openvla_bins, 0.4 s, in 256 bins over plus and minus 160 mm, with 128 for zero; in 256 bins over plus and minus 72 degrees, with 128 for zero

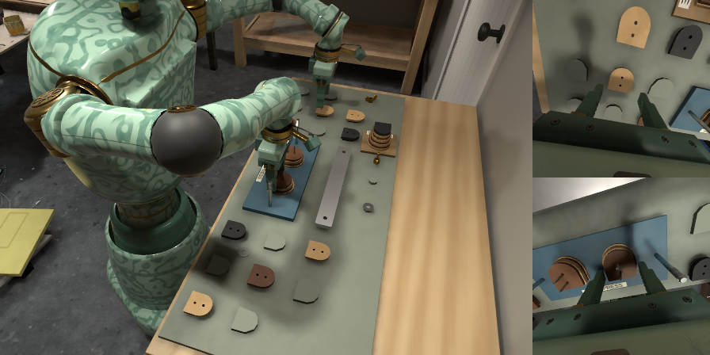R 22 -4 906, 1 71 70, -31 67 -68, 59. L 161 -230 1116, 1 71 70, -31 67 -68, 62. Base. Camera 686, 0 -71 -70

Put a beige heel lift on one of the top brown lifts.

128 123 125 128 128 128 136 128 128 128 128 128 128 143 128 128 128
